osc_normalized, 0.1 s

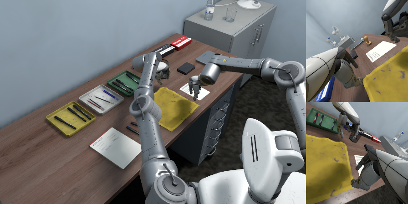R 772 3 72, 0 0 -100, 99 13 0, 20, tips 14 25 134, 17 76 135, 7 47 79, -11 43 72. L 912 140 73, 17 -20 -96, -62 74 -26, 20, tips 14 -25 134, 16 -77 136, 7 -47 80, -11 -43 71. Camera -266 318 935, 75 -8 -65, -8 -100 3

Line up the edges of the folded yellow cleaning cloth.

[-0.042, 0.044, 0.028, 0.001, -0.007, -0.071, 0.61, 0.000, 0.000, 0.000, 0.000, 0.000, 0.000, 0.000, 0.000, 0.000, 0.000, 0.000, 0.000, -0.050, 0.042, 0.027, 0.019, 0.016, 0.003, 0.61, 0.000, 0.000, 0.000, 0.000, 0.000, 0.000, 0.000, 0.000, 0.000, 0.000, 0.000, 0.000]
